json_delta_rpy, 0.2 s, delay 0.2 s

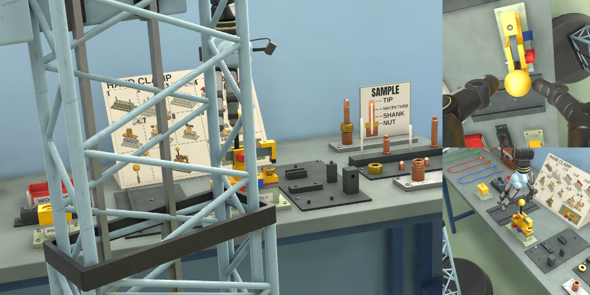R 267 -411 226, 0 0 -100, -80 60 0, 43, tips 0 -35 176, 30 107 170, 0 32 178, -30 108 170. Camera -952 478 585, 79 -55 -28, -59 -81 -7

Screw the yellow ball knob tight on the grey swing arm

{"arm": {"position": {"x": 0.2, "y": 1.0, "z": -0.1}, "rotation": {"roll": 0.0, "pitch": 0.0, "yaw": 17.3}, "index": {"index_x": 0.0, "index_y": 4.1, "index_z": -2.9}, "ring": {"ring_x": 0.0, "ring_y": 1.0, "ring_z": -1.0}}}
